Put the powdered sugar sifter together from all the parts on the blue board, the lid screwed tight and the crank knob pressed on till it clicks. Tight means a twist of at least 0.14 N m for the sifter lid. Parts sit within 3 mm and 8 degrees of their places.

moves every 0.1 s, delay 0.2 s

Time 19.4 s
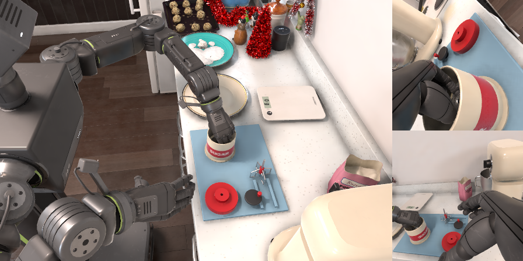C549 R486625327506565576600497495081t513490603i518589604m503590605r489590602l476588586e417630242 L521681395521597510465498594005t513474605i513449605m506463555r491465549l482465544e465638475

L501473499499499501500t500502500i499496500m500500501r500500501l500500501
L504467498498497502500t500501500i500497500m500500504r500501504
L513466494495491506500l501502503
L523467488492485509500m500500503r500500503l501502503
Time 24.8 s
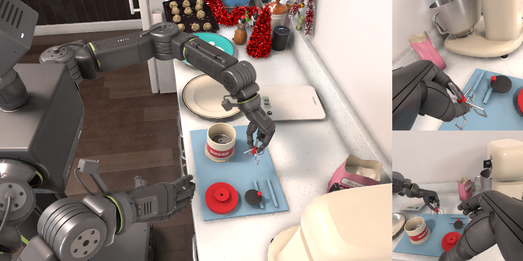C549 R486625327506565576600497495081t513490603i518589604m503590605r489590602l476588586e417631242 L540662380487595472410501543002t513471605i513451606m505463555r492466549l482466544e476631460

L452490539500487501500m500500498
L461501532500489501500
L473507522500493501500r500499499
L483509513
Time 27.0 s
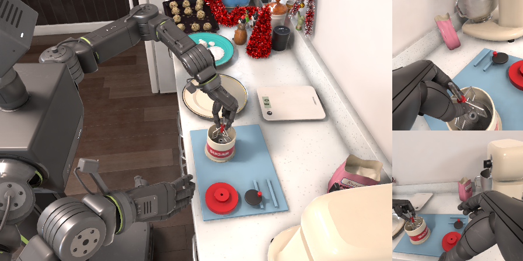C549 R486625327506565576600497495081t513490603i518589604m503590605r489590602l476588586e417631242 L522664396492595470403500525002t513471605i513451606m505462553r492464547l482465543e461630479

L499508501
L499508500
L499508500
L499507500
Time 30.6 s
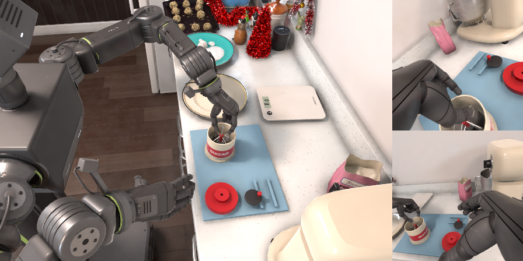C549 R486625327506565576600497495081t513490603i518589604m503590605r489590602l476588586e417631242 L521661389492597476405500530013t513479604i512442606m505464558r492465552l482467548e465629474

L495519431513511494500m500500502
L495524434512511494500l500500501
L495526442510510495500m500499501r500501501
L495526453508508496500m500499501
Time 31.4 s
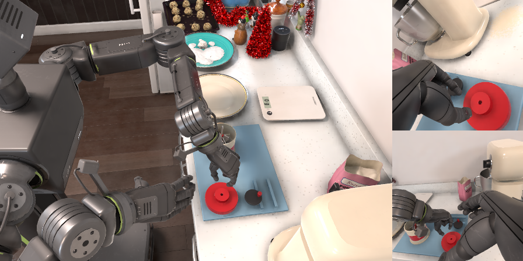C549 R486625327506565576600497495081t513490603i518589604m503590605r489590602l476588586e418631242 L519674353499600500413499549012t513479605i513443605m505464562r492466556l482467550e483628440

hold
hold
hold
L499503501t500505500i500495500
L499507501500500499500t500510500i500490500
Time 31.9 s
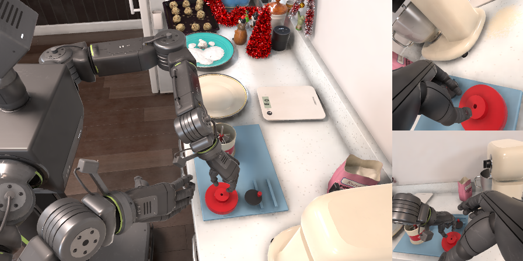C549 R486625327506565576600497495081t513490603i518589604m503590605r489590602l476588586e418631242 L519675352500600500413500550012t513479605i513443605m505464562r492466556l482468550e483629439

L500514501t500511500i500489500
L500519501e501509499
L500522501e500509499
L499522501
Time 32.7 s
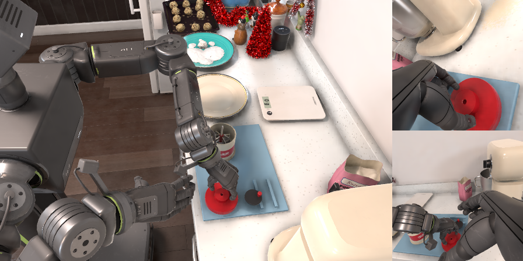C549 R486625327506565576600497495081t513490603i518589604m503590605r489590602l476588586e417630242 L520684352500600500413500550030t512490605i513431605m505464562r492466556l482468550e484634438

hold
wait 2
L499500501t500494500i500505500
L498501501
Li500505500
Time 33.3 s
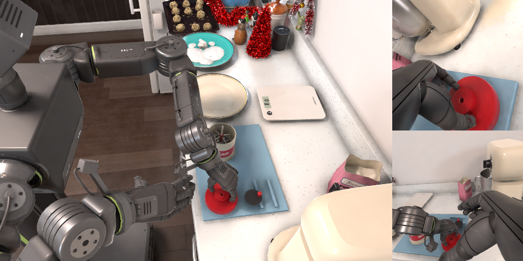C549 R486625327506565576600497495081t513490603i518589604m503590605r489590602l476588586e417630242 L520685352500600500413500550030t512490605i513431605m505464562r492466556l482468550e483634438

Lt500495500i500505500
Lt500495500i500501500
Lt501496499i501505499
Lt501489497i501513497m500500498r500500498l500499498
Lt502482495i503521495m500500497l500500498
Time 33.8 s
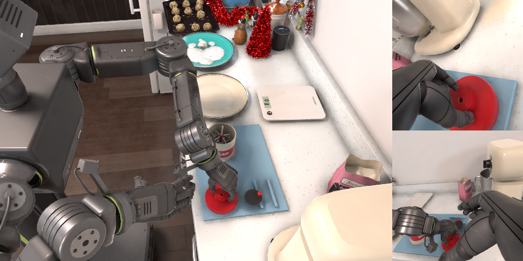C549 R486625327506565576600497495081t513490603i518589604m503590605r489590602l476588586e417630242 L520686352500600500413500550022t512484605i512435606m505464562r492466556l482468550e483634438

L499499501t502479495i503521495r500500497l501500498
L499495501i503521495m500500497l501500498
L499490502500499500500t501479495r500500498
L499480505500495500500m500500497r500500498l500500498
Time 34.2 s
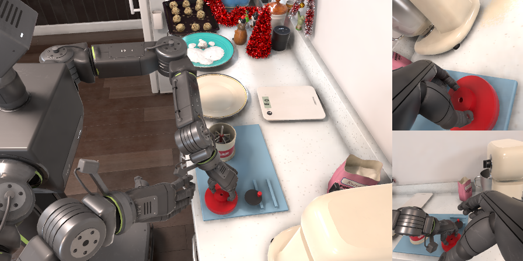C549 R486625327506565576600497495081t513490603i518589604m503590605r489590602l476588586e417630242 L520686352500600500413500550020t513483604i514438605m505464559r492466553l483467548e483634438

L500470509500489500500r500500498l500500498e500482500
Re502503500 L500461515500479500500e498464500
L500457521500470500500t502478494m500500498r500500498l500500498e496447496
L499457528500462500500e492436494
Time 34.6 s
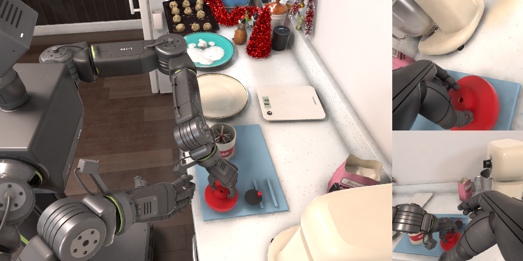C549 R486625327506565576600497495081t513490603i518589604m503590605r489590602l476588586e417630242 L520681353500600500411500546020t512483604i514438605m505464556r492467551l483467546e483632439

L500460534500456500500e487430491
L500464538500453500500t503479494m500499498r500499498l500499499e483431488
L501467541501451500500e479435485
L501471543501451500500e476438482
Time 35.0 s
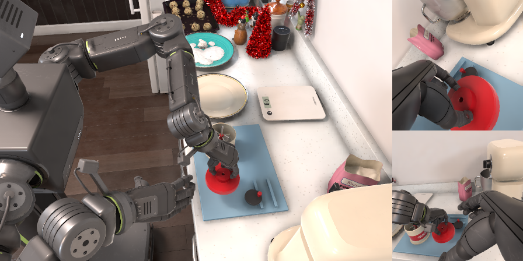C549 R486625327506565576600497495081t513490603i518589604m503590605r489590602l476588586e417630242 L520669360500600500401500512020t512483604i514438605m505464554r492467549l482467544e482615438

L501474544501451500500e473442478
L501477545501451500500i501521494r499499499l500499500e471446474
L501479545501451500500e471453471
L501482544501451499500e473461468
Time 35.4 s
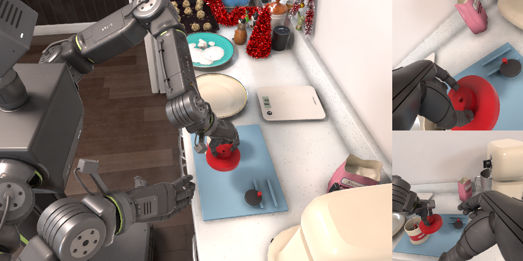C549 R486625327506565576600497495081t513490603i518589604m503590605r489590602l476588586e417630242 L520660373500600499408499462020t513483604i514437605m505463553r492466548l482466543e475595434

L501486542501452499500e477470467
L500492538501457499500e483479470
L500496532500464500500e489488475
L500500524500475500500e494494482
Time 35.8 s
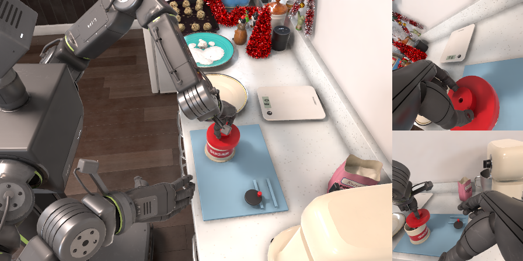C549 R486625327506565576600497495081t513490603i518589604m503590605r489590602l476588586e417631242 L521655387500600500443500418020t514483604i512438605m505463553r491465547l482465543e465580423

L500502517500484500500
hold
L499501506501496500500t500479495r500499500
hold
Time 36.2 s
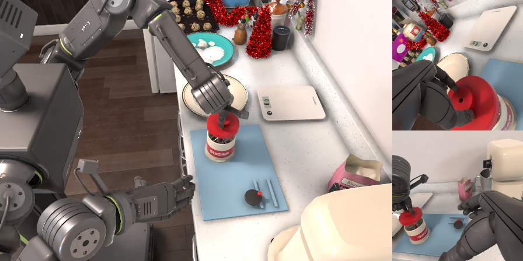C549 R486625327506565576600497495081t513490603i518589604m503590605r489590602l476588586e417631242 L521655394500600499468499405020t514483604i512438605m505463553r491465547l482465543e463579419

hold
hold
hold
L498500500
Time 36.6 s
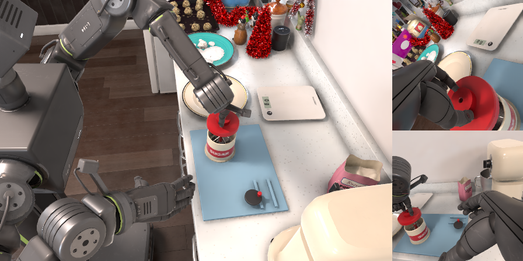C549 R486625327506565576600497495081t513490603i518589604m503590605r489590602l476588586e417630242 L521655395500600500470500405020t513483605i512438605m505463553r491464547l482465543e463579419

L498501500
L498503500
L498505500
L499507501
L499507501t500479494
L499507501
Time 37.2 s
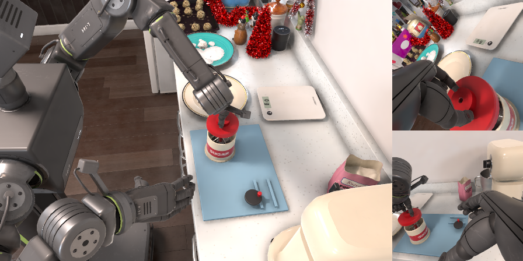C549 R486625327506565576600497495081t513490603i518589604m503590605r489590602l476588586e417630242 L521656395500600500470500405020t513483605i512438605m505463553r491464547l482465543e464579418

L499507501
L498508501
L498508501
L499507501
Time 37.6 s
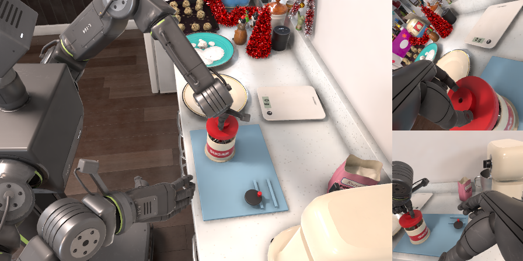C549 R486625327506565576600497495081t513490603i518589604m503590605r489590602l476588586e417630242 L521659395500600500470500405020t512483604i512438605m505463553r491464547l482465543e465580418

L499507501
L499507501
L499507501
L499507502
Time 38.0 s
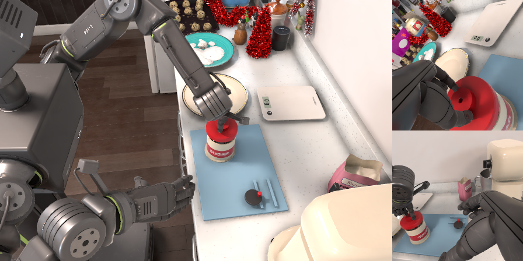C549 R486625327506565576600497495081t513490603i518589604m503590605r489590602l476588586e417630242 L521661395500600500470500405020t512483604i512438605m505463553r491464547l482465543e465581418

L499508502
L499508502
L499508501
L499507501
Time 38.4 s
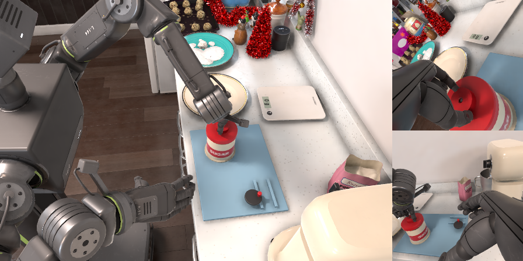C549 R486625327506565576600497495081t513490603i518589604m503590605r489590602l476588586e417630242 L521664395500600500470500405020t512483604i512438605m505463553r491464547l482465543e466582418

L499507501
L498505501
L498503501
L498502501
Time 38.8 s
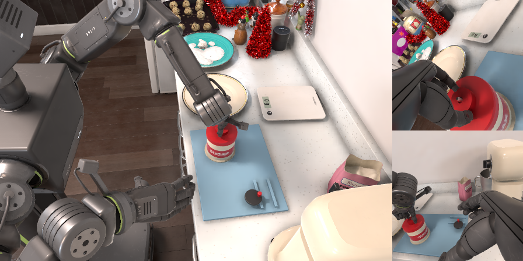C549 R486625327506565576600497495081t513490603i518589604m503590605r489590602l476588586e417630242 L521666395500600500470500405020t512483604i512438605m505463553r491464547l482465543e467583417

hold
L499499501t500480495i504522494
hold
hold
hold
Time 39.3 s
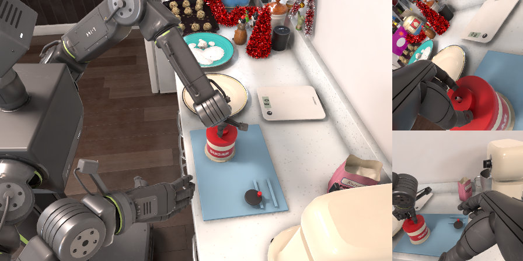C549 R486625327506565576600497495081t513490603i518589604m503590605r489590602l476588586e417631242 L521666395500600500470500405020t512483604i513438605m505463553r491464547l482465543e467583417

hold
hold
L498501501500503500500
L498502501500509500500
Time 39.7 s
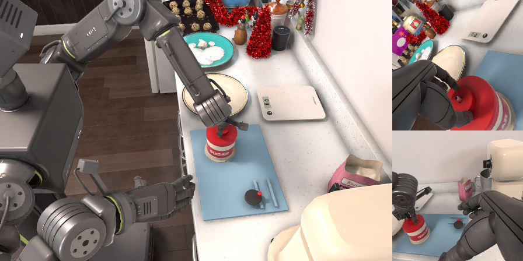C549 R486625327506565576600497495081t513490603i518589604m503590605r489590602l476588586e417631242 L521666395500600500470500405020t511483604i514438605m505463553r491464547l482465543e467583417

L498503501499520500500
L499503501499534500500
L499503501499546500500t503479495i502521494
L498503501500556500500
